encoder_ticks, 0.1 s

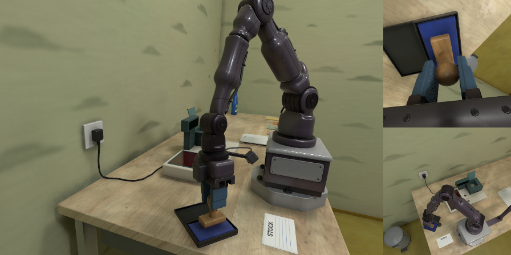R joints -44 38 13 120 -2 22 9, 179 298 91, -9 8 -99, -73 67 12, 30. Camera 71 758 386, 34 -91 -25, -93 -36 4
1543,2479,2192,3415,2023,2299,2148,30

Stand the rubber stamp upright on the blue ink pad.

1541,2487,2190,3414,2022,2291,2148,24
